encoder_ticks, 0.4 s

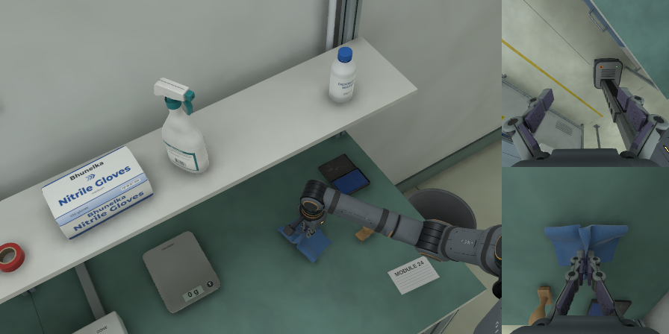R joints 23 25 76 21 -96 -62, 539 -399 53, 7 -5 -100, 82 -57 8, 3. L joints 4 146 110 146 -78 11, 402 337 469, 0 0 -100, 0 -100 0, 106. Torso joints 830. Camera 420 350 1469, 20 -54 -82, -96 -27 -6
2305,2333,2913,2286,961,1347,3,2098,3712,3295,3704,1160,2173,106,830

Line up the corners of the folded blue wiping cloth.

2139,2348,3158,2159,1111,1447,0,2097,3713,3295,3704,1161,2172,106,830
